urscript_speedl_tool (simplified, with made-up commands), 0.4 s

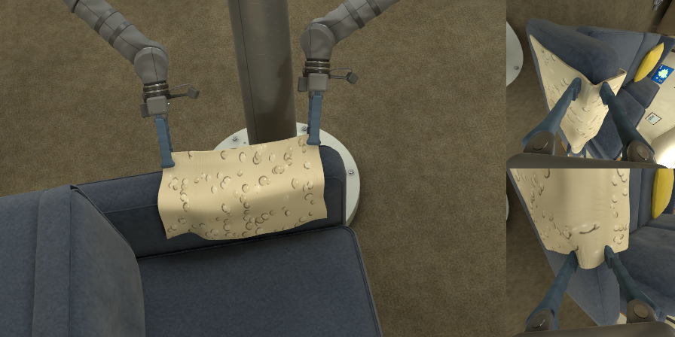R -349 1494 1178, 9 71 -70, 9 -71 -70, 52. L 15 1493 1221, -12 68 -72, 9 -71 -69, 39. Camera 2091, -7 79 60, 100 9 0

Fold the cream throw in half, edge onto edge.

right: speedl(in_tool([0.000, 0.017, -0.018, 0.00, 0.00, 0.00]), a=5)
right: rq_move(187)
left: speedl(in_tool([-0.005, 0.017, -0.019, 0.00, 0.01, 0.01]), a=5)
left: rq_move(226)
